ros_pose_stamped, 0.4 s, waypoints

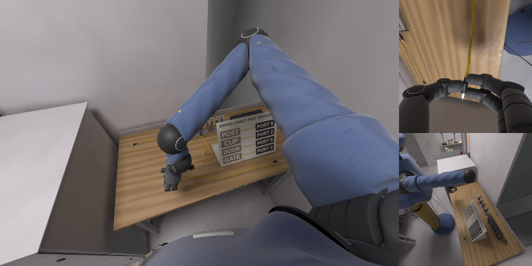R 461 43 189, 30 26 -92, -95 12 -28, 4, tips 0 -15 158, 15 11 160, -15 12 160. Base. Head -15 48. Camera 133 -25 842, 64 -17 -75, -26 -97 0
pose: {position: {x: 0.4608, y: 0.0427, z: 0.1894}, orientation: {x: -0.663, y: 0.721, z: -0.007, w: 0.200}}
gripper: {position: 0.0045}
thumb: {thumb_x: 0.0000, thumb_y: -0.0155, thumb_z: 0.1579}
index: {index_x: 0.0152, index_y: 0.0108, index_z: 0.1597}
middle: {middle_x: -0.0152, middle_y: 0.0122, middle_z: 0.1602}
base: {forward: 0.0000, left: 0.0000, turn_left: 0.000}
head: {pan: -0.262, tilt: 0.839}

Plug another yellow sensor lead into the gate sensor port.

pose: {position: {x: 0.4693, y: 0.1225, z: 0.2510}, orientation: {x: -0.635, y: 0.728, z: 0.011, w: 0.258}}
gripper: {position: 0.0000}
thumb: {thumb_x: 0.0000, thumb_y: -0.0094, thumb_z: 0.1548}
index: {index_x: 0.0152, index_y: 0.0057, index_z: 0.1575}
middle: {middle_x: -0.0152, middle_y: 0.0060, middle_z: 0.1577}
